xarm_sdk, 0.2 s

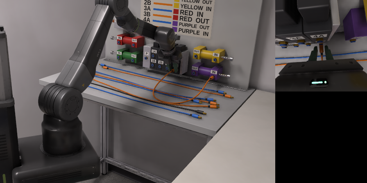R 706 323 62, 42 27 -87, 55 -84 0, 24. Base. Camera -150 -1106 565, 39 85 -36, 91 -41 4
arm.set_servo_cartesian([706.5, 323.3, 62.0, 179.9, -29.9, 33.4])
arm.set_gripper_position(189)
base.move(0.0, 0.0, 0.0)

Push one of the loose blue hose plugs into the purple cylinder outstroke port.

arm.set_servo_cartesian([704.6, 321.9, 65.4, 179.9, -29.9, 33.1])
